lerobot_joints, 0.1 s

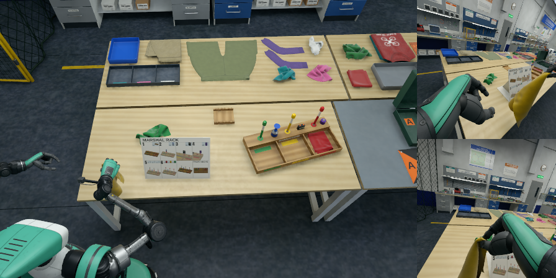R joints 67 37 -31 128 37 -89 72, 513 -80 416, 45 46 -77, 89 -20 40, 0, tips 14 38 125, 17 51 126, 6 45 63, -10 43 56, -22 42 50. L joints 83 87 -60 118 115 -43 39, 481 207 368, 4 -77 -63, -99 4 -11, 17, tips 15 -25 124, 15 -69 126, 6 -43 74, -10 -41 66, -21 -39 59. Torso joints 260. Base. Camera -58 -710 1725, 53 10 -84, 18 -98 0
{"right_j1.pos": 67.0, "right_j2.pos": 36.9, "right_j3.pos": -31.3, "right_j4.pos": 127.9, "right_j5.pos": 37.1, "right_j6.pos": -89.1, "right_j7.pos": 72.2, "right_grip.pos": 0, "right_thumb_x.pos": 14.5, "right_thumb_y.pos": 38.3, "right_thumb_z.pos": 125.1, "right_index_x.pos": 16.9, "right_index_y.pos": 51.1, "right_index_z.pos": 125.6, "right_middle_x.pos": 6.0, "right_middle_y.pos": 45.0, "right_middle_z.pos": 62.6, "right_ring_x.pos": -10.4, "right_ring_y.pos": 42.9, "right_ring_z.pos": 55.8, "right_little_x.pos": -21.9, "right_little_y.pos": 41.8, "right_little_z.pos": 50.4, "left_j1.pos": 82.8, "left_j2.pos": 86.5, "left_j3.pos": -60.5, "left_j4.pos": 117.5, "left_j5.pos": 115.3, "left_j6.pos": -43.1, "left_j7.pos": 38.6, "left_grip.pos": 17, "left_thumb_x.pos": 14.7, "left_thumb_y.pos": -24.6, "left_thumb_z.pos": 124.3, "left_index_x.pos": 15.5, "left_index_y.pos": -68.9, "left_index_z.pos": 125.5, "left_middle_x.pos": 6.1, "left_middle_y.pos": -43.4, "left_middle_z.pos": 74.3, "left_ring_x.pos": -10.0, "left_ring_y.pos": -40.5, "left_ring_z.pos": 66.2, "left_little_x.pos": -20.9, "left_little_y.pos": -39.5, "left_little_z.pos": 59.3, "t1.pos": 259.6, "forward.pos": 0.0, "left.pos": 0.0, "turn_left.pos": 0.0}

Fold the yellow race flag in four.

{"right_j1.pos": 66.8, "right_j2.pos": 37.1, "right_j3.pos": -31.0, "right_j4.pos": 127.9, "right_j5.pos": 37.2, "right_j6.pos": -89.0, "right_j7.pos": 72.1, "right_grip.pos": 0, "right_thumb_x.pos": 20.1, "right_thumb_y.pos": 78.1, "right_thumb_z.pos": 103.6, "right_index_x.pos": 24.8, "right_index_y.pos": 13.2, "right_index_z.pos": 101.5, "right_middle_x.pos": 6.0, "right_middle_y.pos": 44.8, "right_middle_z.pos": 63.2, "right_ring_x.pos": -10.6, "right_ring_y.pos": 43.0, "right_ring_z.pos": 55.8, "right_little_x.pos": -21.2, "right_little_y.pos": 41.2, "right_little_z.pos": 50.9, "left_j1.pos": 82.9, "left_j2.pos": 86.3, "left_j3.pos": -60.4, "left_j4.pos": 117.6, "left_j5.pos": 114.9, "left_j6.pos": -43.1, "left_j7.pos": 39.0, "left_grip.pos": 18, "left_thumb_x.pos": 14.8, "left_thumb_y.pos": -23.9, "left_thumb_z.pos": 124.3, "left_index_x.pos": 15.4, "left_index_y.pos": -69.1, "left_index_z.pos": 125.5, "left_middle_x.pos": 6.1, "left_middle_y.pos": -43.3, "left_middle_z.pos": 74.3, "left_ring_x.pos": -10.0, "left_ring_y.pos": -40.5, "left_ring_z.pos": 66.2, "left_little_x.pos": -21.2, "left_little_y.pos": -39.5, "left_little_z.pos": 59.1, "t1.pos": 259.6, "forward.pos": -2.9, "left.pos": 27.6, "turn_left.pos": -0.5}
